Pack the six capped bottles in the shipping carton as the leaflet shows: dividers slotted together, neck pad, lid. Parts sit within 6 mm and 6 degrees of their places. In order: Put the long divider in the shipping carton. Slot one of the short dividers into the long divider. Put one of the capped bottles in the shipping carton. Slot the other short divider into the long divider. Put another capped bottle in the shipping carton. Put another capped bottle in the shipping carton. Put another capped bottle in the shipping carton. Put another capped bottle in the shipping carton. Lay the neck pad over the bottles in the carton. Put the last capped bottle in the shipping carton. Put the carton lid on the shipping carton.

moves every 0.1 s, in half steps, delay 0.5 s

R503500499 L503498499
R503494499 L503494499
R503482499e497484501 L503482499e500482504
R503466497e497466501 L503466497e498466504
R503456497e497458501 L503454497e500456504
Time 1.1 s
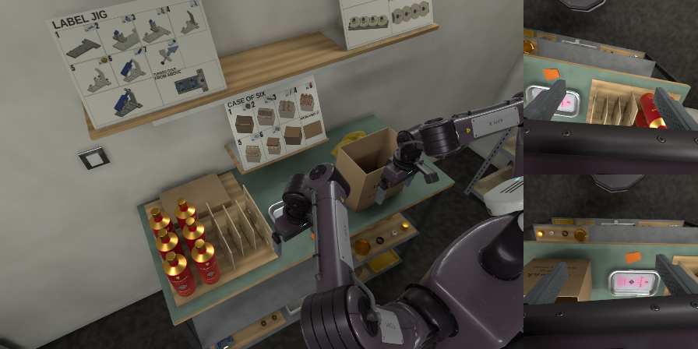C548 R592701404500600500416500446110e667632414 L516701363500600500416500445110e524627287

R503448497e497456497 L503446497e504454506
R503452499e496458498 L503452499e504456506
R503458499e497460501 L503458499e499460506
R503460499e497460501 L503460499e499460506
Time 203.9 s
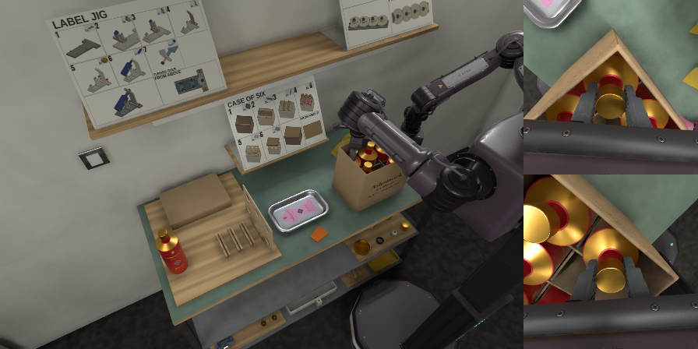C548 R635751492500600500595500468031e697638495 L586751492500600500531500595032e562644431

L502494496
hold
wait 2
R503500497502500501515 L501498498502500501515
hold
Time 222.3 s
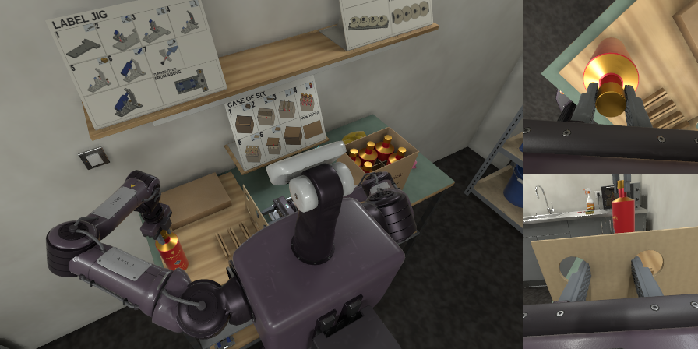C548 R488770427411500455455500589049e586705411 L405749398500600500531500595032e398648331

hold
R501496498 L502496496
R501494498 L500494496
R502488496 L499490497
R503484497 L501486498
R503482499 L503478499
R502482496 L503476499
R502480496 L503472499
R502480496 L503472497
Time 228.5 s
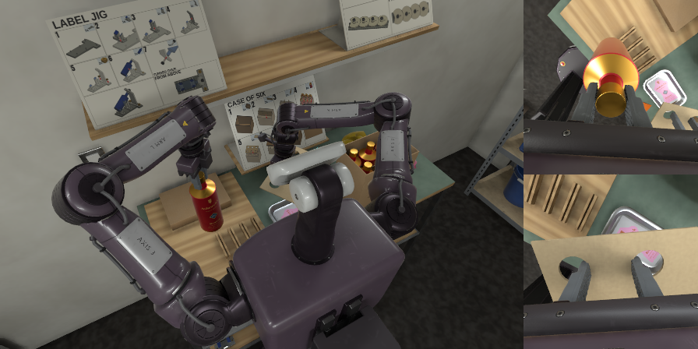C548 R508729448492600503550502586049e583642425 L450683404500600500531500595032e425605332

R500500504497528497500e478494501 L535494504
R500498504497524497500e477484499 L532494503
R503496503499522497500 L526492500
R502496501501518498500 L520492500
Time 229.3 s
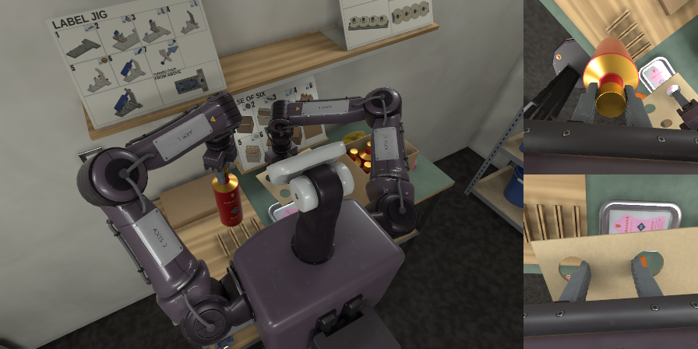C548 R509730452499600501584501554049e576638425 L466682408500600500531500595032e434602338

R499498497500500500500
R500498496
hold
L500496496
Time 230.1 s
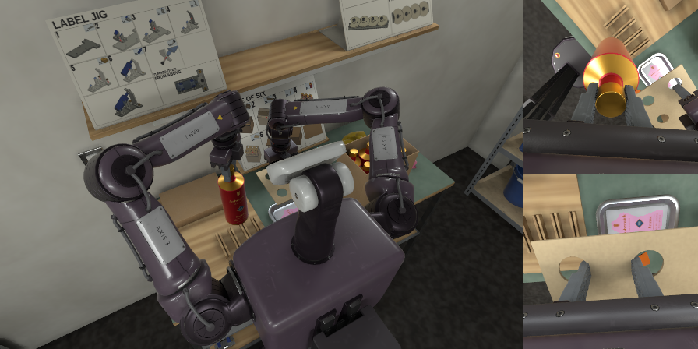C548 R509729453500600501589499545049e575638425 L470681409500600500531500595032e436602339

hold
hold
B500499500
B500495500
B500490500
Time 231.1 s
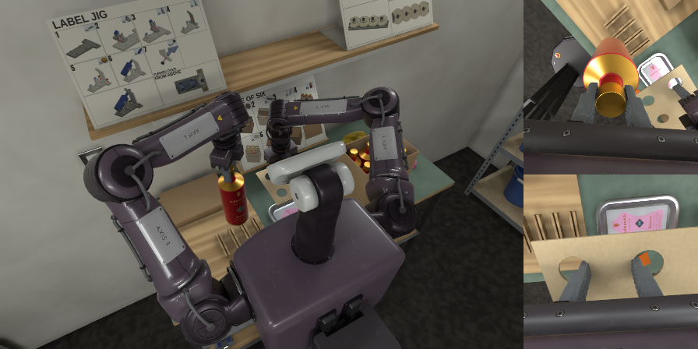C548 R509729453500600501589499546049e576638426 L470682409500600500531500595032e438602340

B499463500
B499459500
B500455500
B500452500
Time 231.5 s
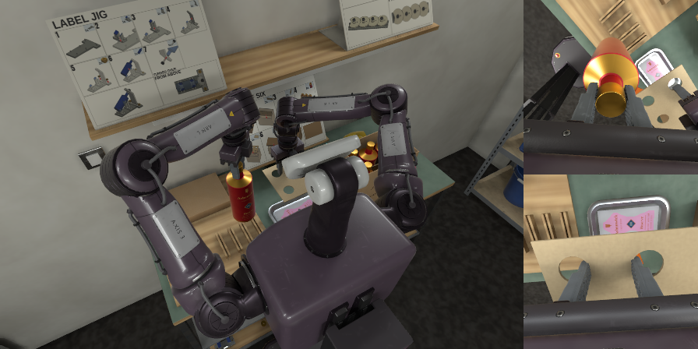C548 R516729457500600501589499546049e583638430 L477681412500600500531500595032e444602343

B500449500
B500447500
B500445500
B500442500
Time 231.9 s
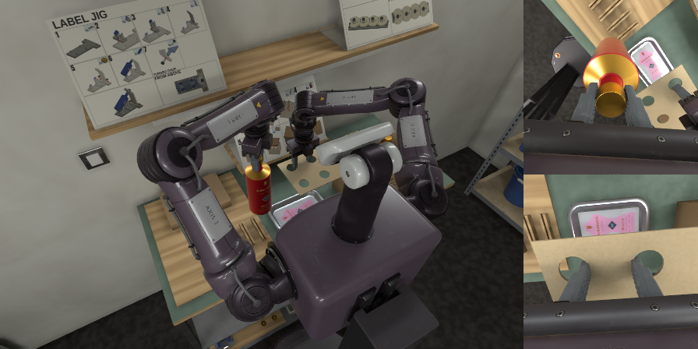C548 R531729464500600501589499546049e598638437 L492682420500600500531500595032e459602350

B500440500
B499440500
B499440500
B500439500
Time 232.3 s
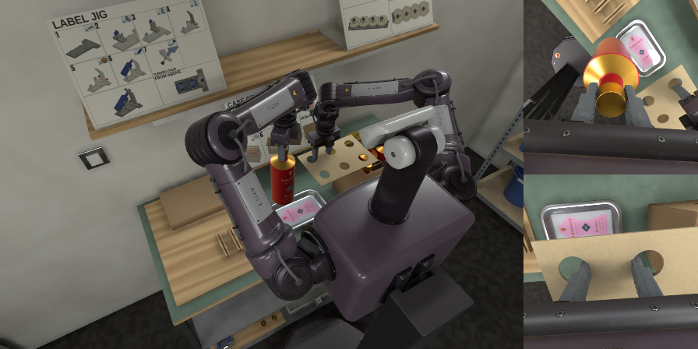C548 R554729476500600501589499546049e623638450 L515681432500600500531500595032e484602363

B500439500
B500440500
B500441500
B500443501
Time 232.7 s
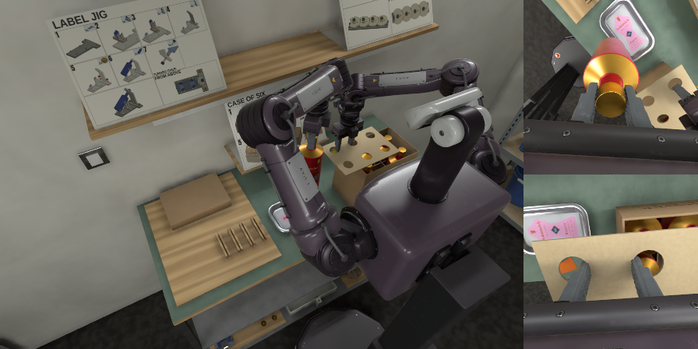C548 R575729486500600501589499546049e641638459 L536682442500600500531500595032e502602372

B499445501
B499446500
R498496495500500500500 B500449500
R500498496 B500452500
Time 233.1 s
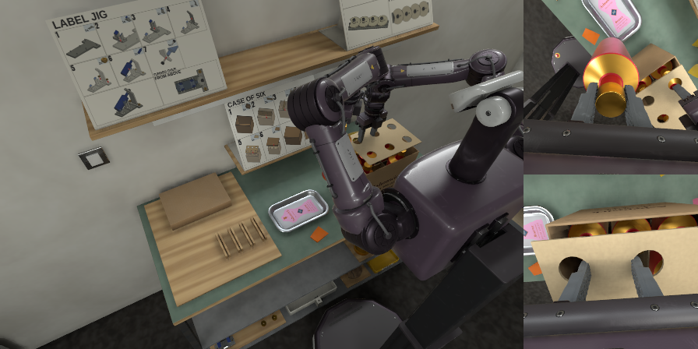C548 R600729498500600501589499546049e666638471 L561681454500600500531500595032e527602385

B500455500
B500459500
B500463500
B500467500
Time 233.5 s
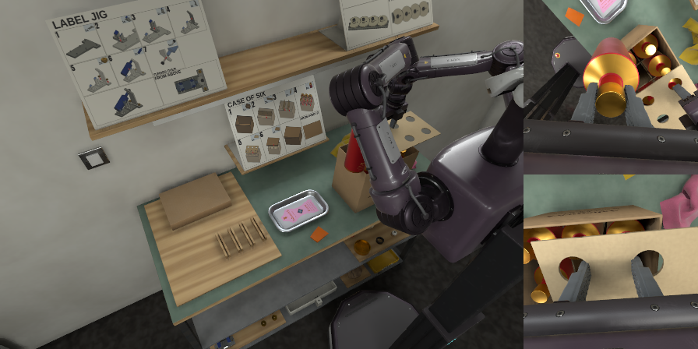C548 R622729509500600501589499546049e688638482 L583682465500600500531500595032e549602396

B500471500
B500476500
B500480500
B500485500
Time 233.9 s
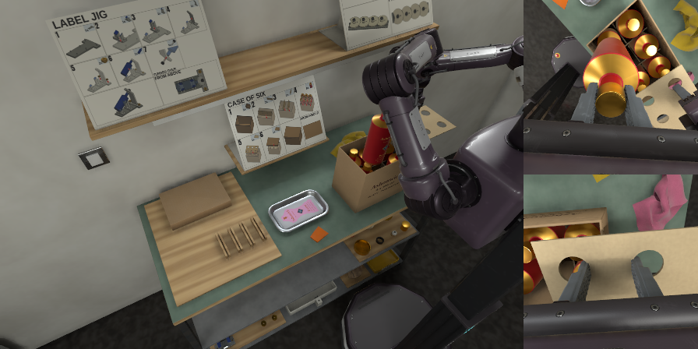C548 R640729519500600501589500546049e706638491 L602681475500600500531500595032e567602405

B500490500
B500495500
hold
hold
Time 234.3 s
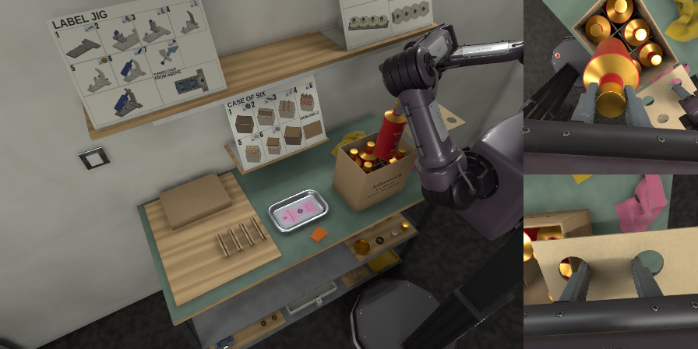C548 R652729524500600501589500546049e718638497 L613681480500600500531500595032e579602411

hold
hold
hold
hold
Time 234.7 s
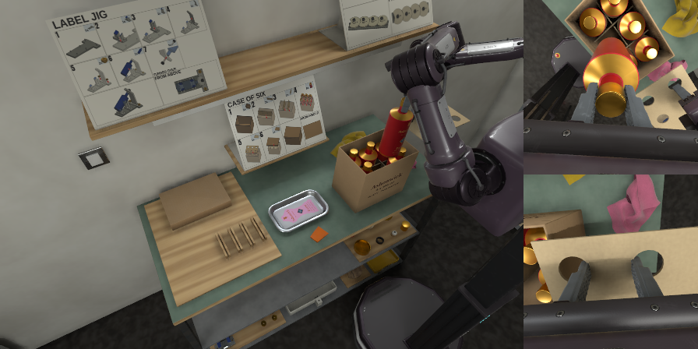C548 R657729527500600501589500546049e722638500 L618681483500600500531500595032e583602413

hold
hold
hold
hold
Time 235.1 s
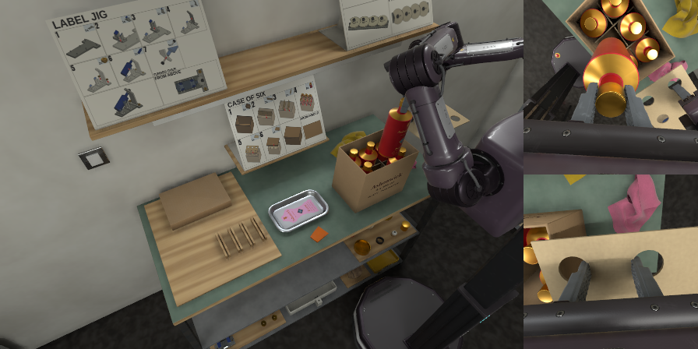C548 R656729526500600501589499546049e722638500 L617681482500600500531500595032e583602413

L497496497
R500498496 L497498497
L496500498
L496502498
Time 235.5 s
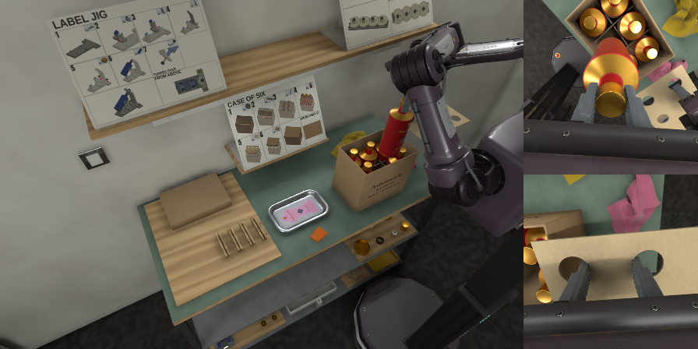C548 R656729527500600501589500546049e722638500 L617681483500600500531500595032e583602413

L496504498
L496508498
L496512498
L496516498
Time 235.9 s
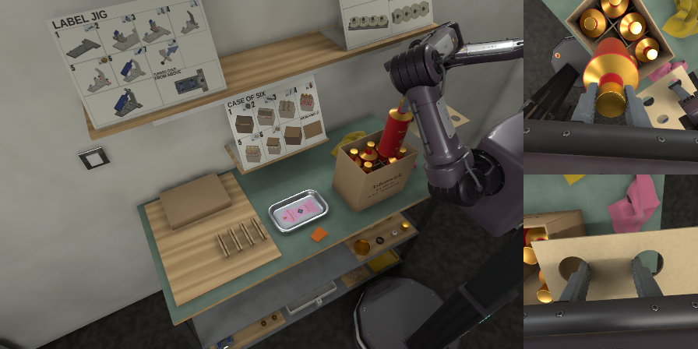C548 R656729527500600501589500546049e722638500 L617682483500600500531500595032e583603413

L499518497
L500520496
L500522496
L500524496
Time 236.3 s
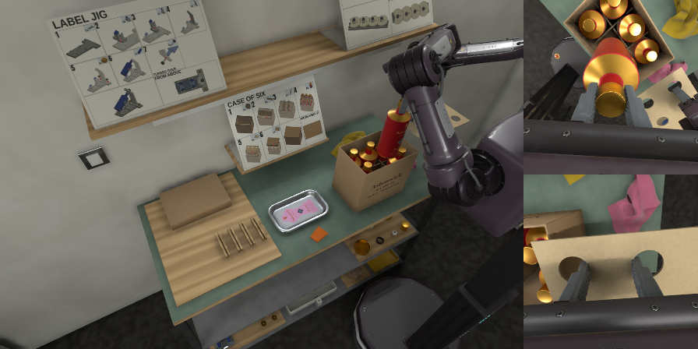C548 R656729527500600501589500546049e722638500 L616684483500600500531500595032e582604414

L501528494
L501530494
L500530496
L502530494
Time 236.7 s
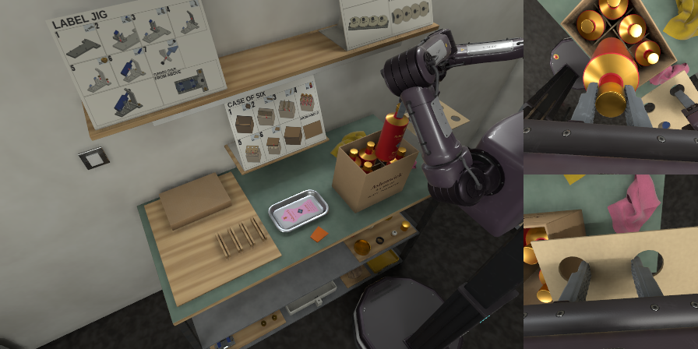C548 R656729527500600501589500546049e722638500 L616689484500600500531500595032e581605416

L502528494
L501526494
L499524493e502510512
L501522494
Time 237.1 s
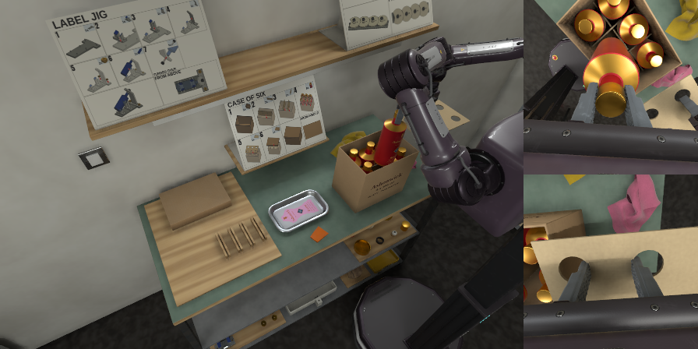C548 R656729527500600501589500546049e722638500 L616696484500600500531500595032e579608418

L501516494
L501514494
L500512496
L500508496
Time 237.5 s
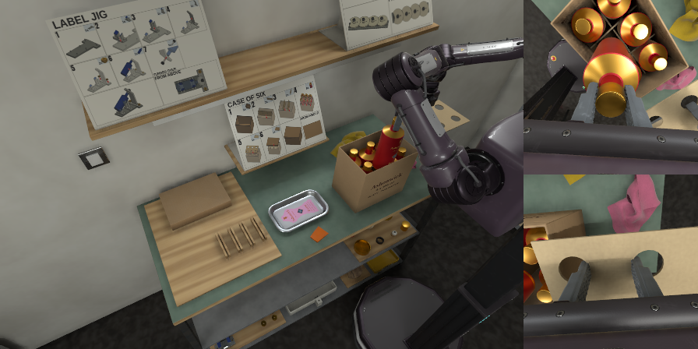C548 R656729527500600501589500546049e722638500 L616704483500600500531500595032e577612421

L502502496
L502500496
hold
hold
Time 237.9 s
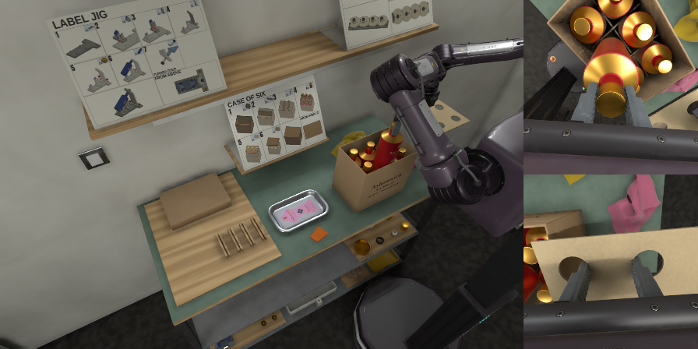C548 R656729527500600501589500546049e722638499 L616709483500600500531500595032e577614422

hold
hold
hold
hold
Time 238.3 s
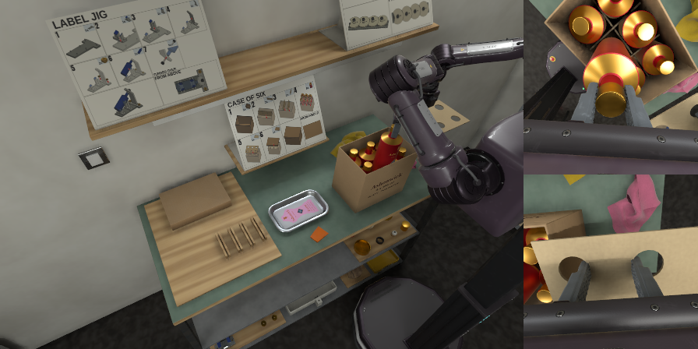C548 R656729527500600501589500546049e722638499 L616711483500600500531500595032e576615423

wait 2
L500496496
hold
L501498494
hold
L499498493
L498500495
L500502496
L500504496
L500506496
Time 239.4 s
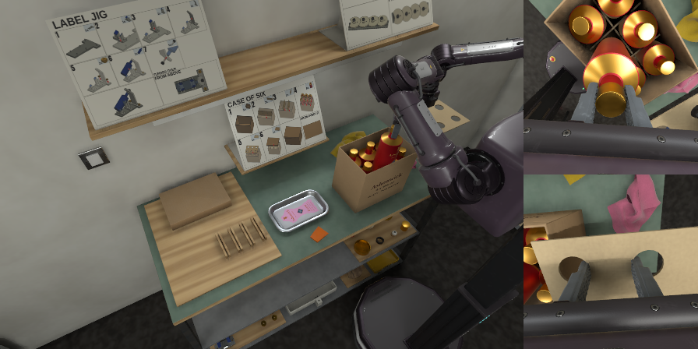C548 R656729527500600501589500546049e722638499 L616711483500600500531500595032e576615423

L501506498
L501506498
L500506496
L500504496
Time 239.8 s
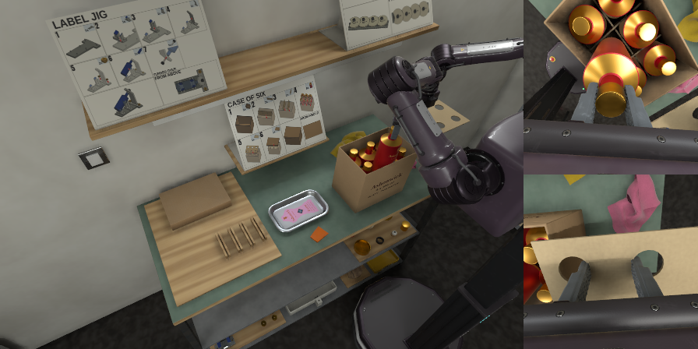C548 R656729527500600501589500546049e722638499 L616713482500600500531500595032e576616423

L500504496
L500504496
L500504496
L501502498
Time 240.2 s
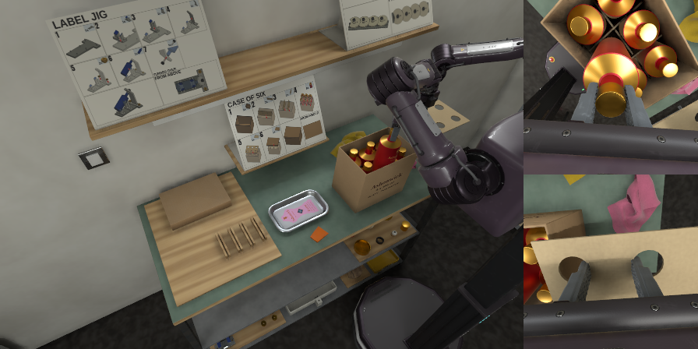C548 R656729527500600501589500546049e722638499 L616715483500600500531500595032e576617424

hold
L500496496
hold
hold
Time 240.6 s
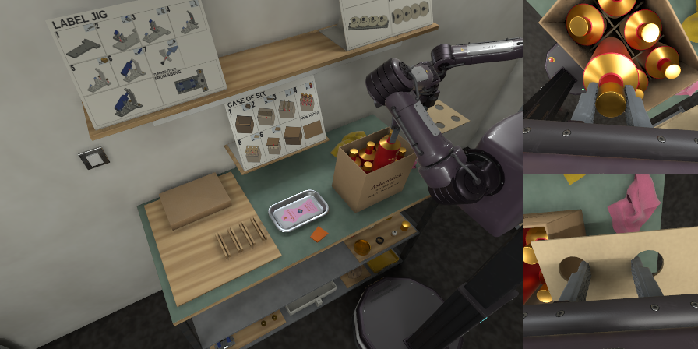C548 R656729527500600501589500546049e722638499 L616717482500600500531500595032e575618425

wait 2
L501498498
L501504498
L500512496
L501518494e506508511
L502524494
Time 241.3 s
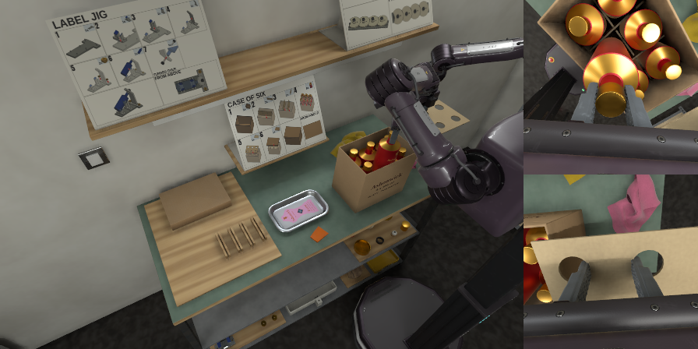C548 R656729527500600501589500546049e722638499 L616718482500600500531500595032e575618425

L502526496
L500528496
L499528497
L497526497
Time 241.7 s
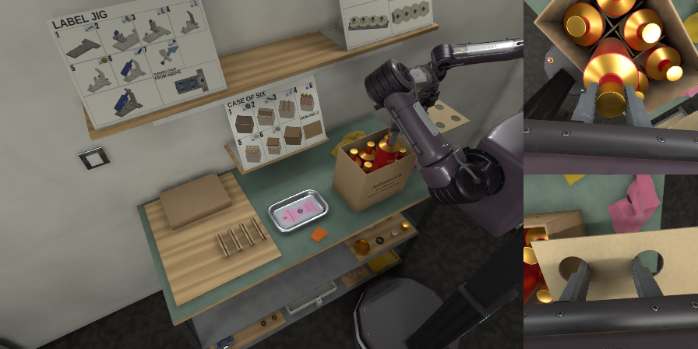C548 R656729527500600501589500546049e722638499 L616721483500600500531500595032e576619427

L498526495
L498528495
L500528496
L500526496
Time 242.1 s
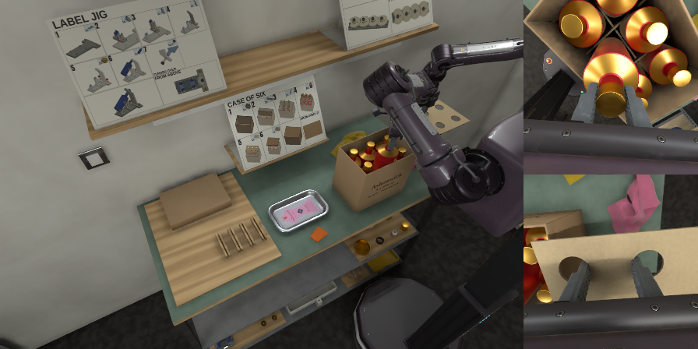C548 R656729527500600501589500546049e722638500 L617728482500600500531500595032e575622429

L500528496e507516514
L500528496
L500528496
L500526496
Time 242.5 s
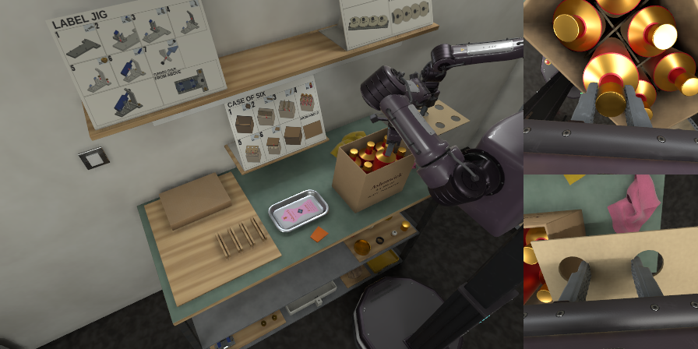C548 R656729527500600501589500546049e722638499 L616735482500600500531500595032e575626431

L500524496
L499518497
L502512496
L502506496
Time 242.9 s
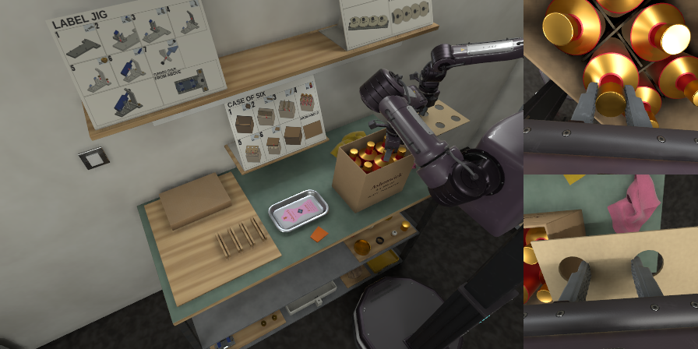C548 R656729527500600501589500546049e722638500 L616742482500600500531500595032e576630434

L500502496
L499500497
L499500497
L500500496
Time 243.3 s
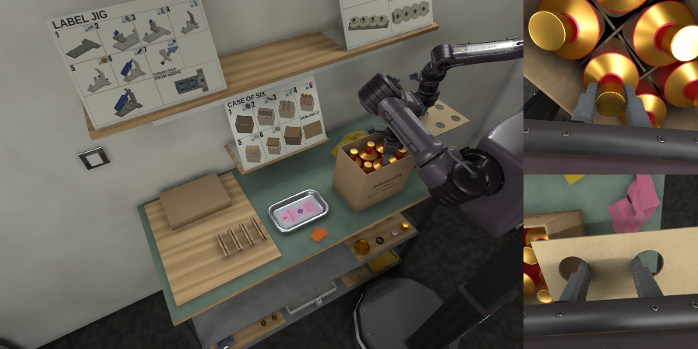C548 R656729527500600501589500546049e722638500 L616748482500600500531500595032e576634436

L500500496
hold
L500498496
hold
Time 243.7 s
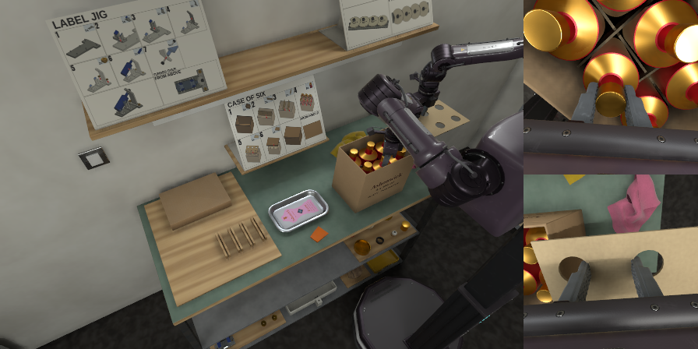C548 R656729527500600501589500546049e722638499 L616750482500600500531500595032e576635437

hold
hold
L499496497
hold
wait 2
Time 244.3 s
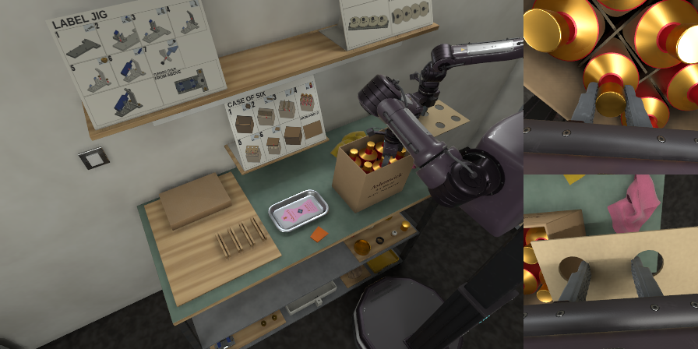C548 R656729527500600501589500546049e722638500 L616751482500600500531500595032e576636437

hold
hold
hold
hold
L500498496500500500515
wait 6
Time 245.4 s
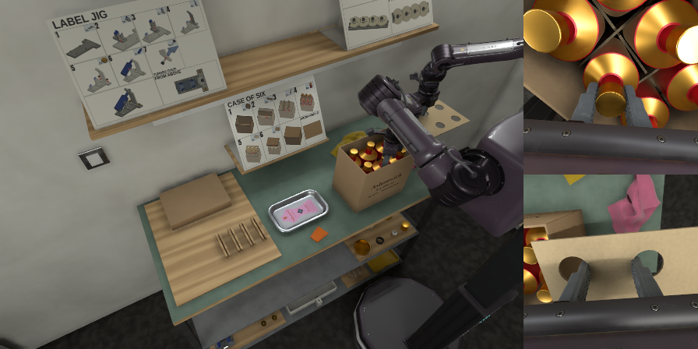C548 R656729527500600501589500546049e722638500 L616751482500600500531500595032e576636437

hold
L499498497
L499494497
L499486497
L500478496
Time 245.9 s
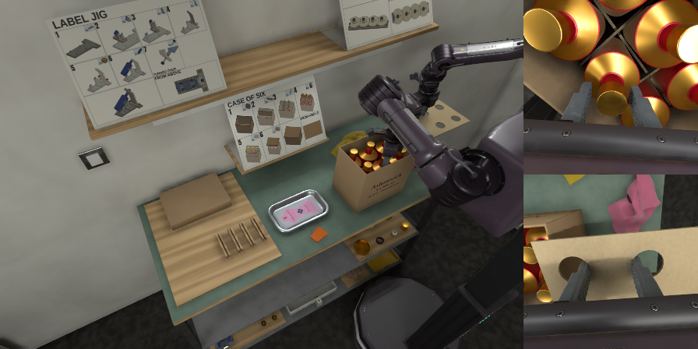C548 R656729527500600501589500546049e722638500 L616750482500600500531500595047e576636437

L500472496
L499468497
L498462499500496500500
L494458499500492500500
L489458500500486500500
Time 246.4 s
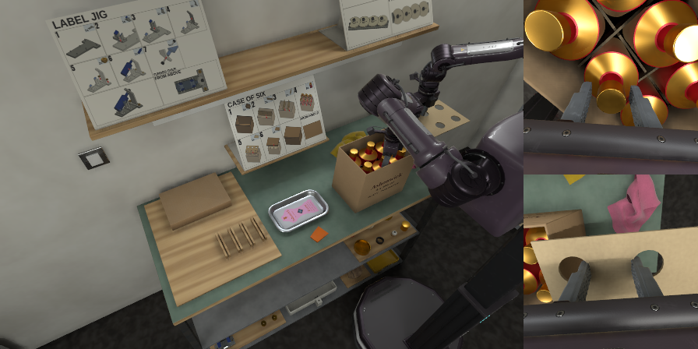C548 R656729527500600501589500546049e722638500 L616749482500600500531500595047e576635436

L487458499500482500504
L485456500500476500500
L482454501500472500500e494482484
L479454504500470500500
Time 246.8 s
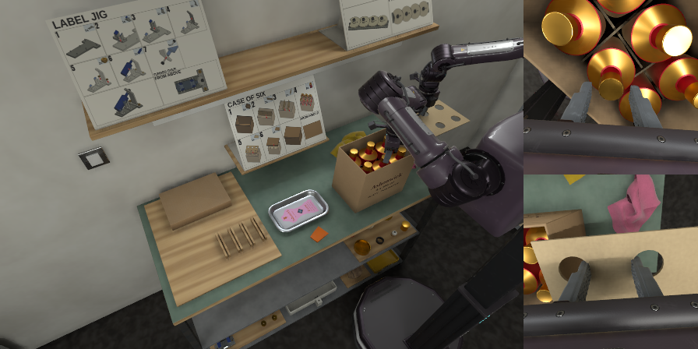C548 R656729526500600501589500546049e722638500 L616741482500600500529500596047e575631434

L477454503500470500500
L478456501500468500500
L478456501500468500500
L478456500500468500500
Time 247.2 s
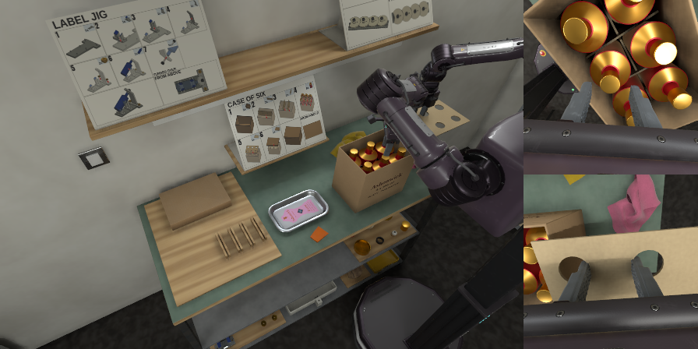C548 R656729527500600501589500546049e722638500 L613732483500600500513500599048e573628430

L480456500500468500503
L480458500500472500500e502484490
L482462501500474500500
L486470498500478500500
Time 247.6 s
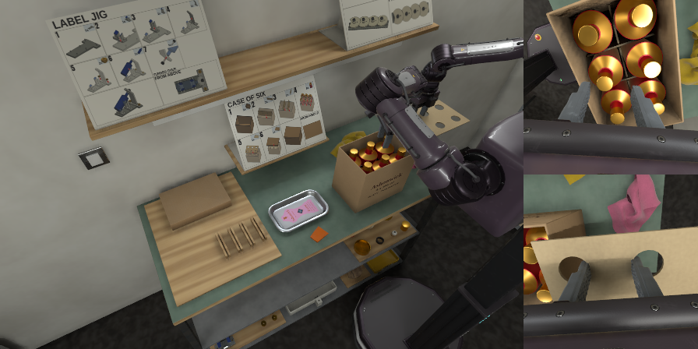C548 R656729526500600501589500546049e722638500 L608722484500600500489500599051e570624426

L487476499500484500503
L492482499500490500496
L496490498500494500500
L499496497499496502500
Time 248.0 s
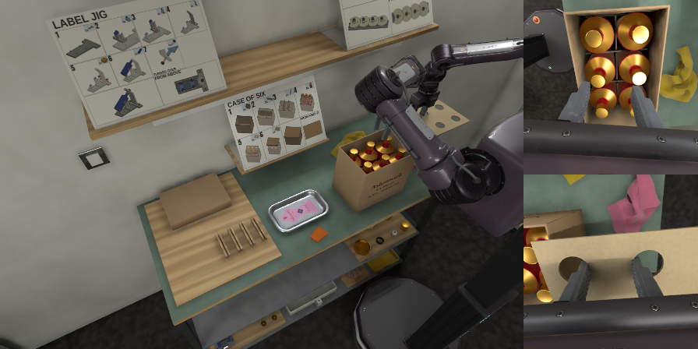C548 R656729526500600501589500546049e722638500 L604712485500600500466500594051e569621422

L499498497
L500498496500500500500
hold
hold
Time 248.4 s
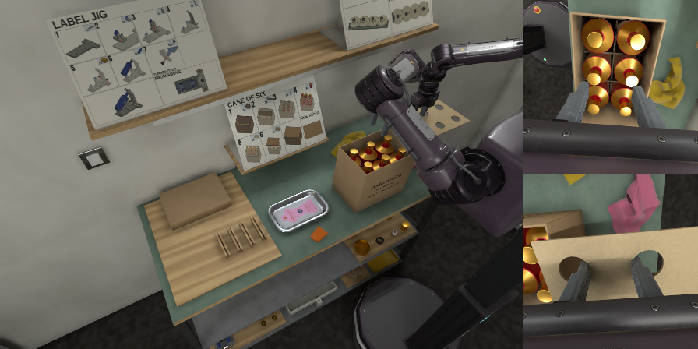C548 R656729526500600501589500546049e722638500 L601708485501600500456500590054e568619420

hold
R495498496 L497500497
R492498492 L492502494
R485500489 L487502490501500498500
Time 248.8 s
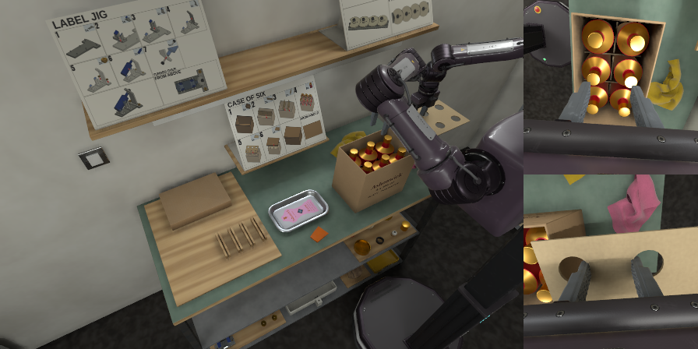C548 R656729527500600501589500546049e722638500 L601707485500600500455500589050e568619420

R476502485 L480504485502500496500
R467502481 L472506484502500496500
R461502479 L466506483502500496500
R457502478 L461506479502500494500
R456502475 L460508477504500495500
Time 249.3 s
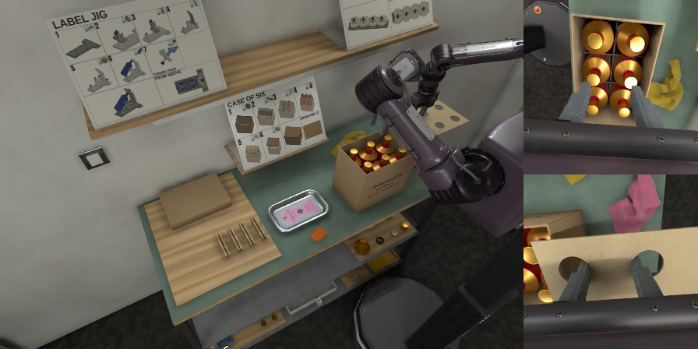C548 R655729526500600501589500546049e721638500 L600708485500600500455500589050e568619419

R455502472 L458508476504500495500
R454502474 L457506478502500494500e478508469
R456502477e449494493 L459506478502500494500
R456504477e446486488 L459508478502500496500
